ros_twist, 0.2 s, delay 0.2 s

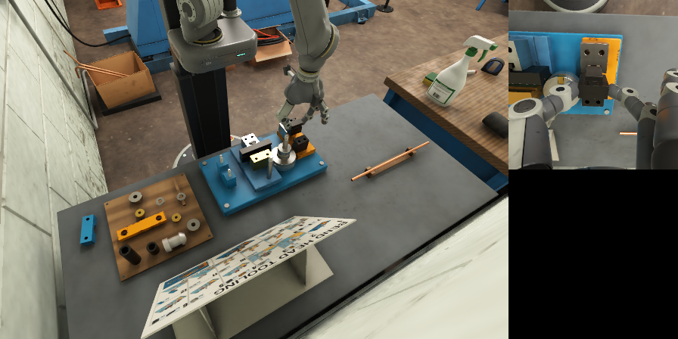R 483 139 140, -4 0 -100, 2 100 0, 37, tips 0 -31 175, 30 106 172, 0 29 177, -30 94 177. Base. Camera 967 -287 729, -51 29 -81, 47 88 2

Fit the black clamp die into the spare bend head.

twist: {linear: {x: 0.000, y: 0.002, z: -0.021}, angular: {x: 0.00, y: 0.00, z: 0.00}}
gripper: {position: 0.022}
thumb: {thumb_x: 0.000, thumb_y: 0.000, thumb_z: 0.000}
index: {index_x: 0.000, index_y: 0.000, index_z: 0.000}
middle: {middle_x: 0.000, middle_y: 0.000, middle_z: 0.000}
ring: {ring_x: 0.000, ring_y: 0.000, ring_z: 0.000}
cmd_vel: {linear: {x: 0.000, y: 0.000}, angular: {z: 0.00}}
